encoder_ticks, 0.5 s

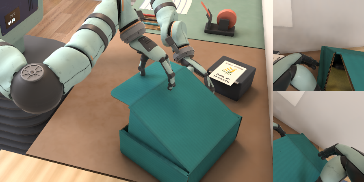R joints 79 39 -59 110 93 -142 151, 529 -86 180, 10 -4 -99, 91 -39 10, 79, tips 14 -5 103, 18 86 105, 3 87 105. L joints 85 41 -94 79 50 -13 116, 620 -4 78, -4 -77 -64, -100 0 7, 78, tips 13 6 104, 18 -84 106, 3 -84 105. Torso joints 225. Base. Camera 657 -693 642, -22 74 -63, 96 28 0
2950,2487,1375,3296,3110,437,3761,79,14,-5,103,18,86,105,3,87,105,3014,2519,980,2952,2621,1902,3372,78,13,6,104,18,-84,106,3,-84,105,225,0,0,2048

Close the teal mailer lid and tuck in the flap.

3020,2504,1292,3319,3155,450,3844,79,14,-4,103,18,88,105,3,88,105,3016,2520,979,2952,2623,1902,3372,77,13,6,104,18,-83,106,3,-85,105,225,0,0,2048
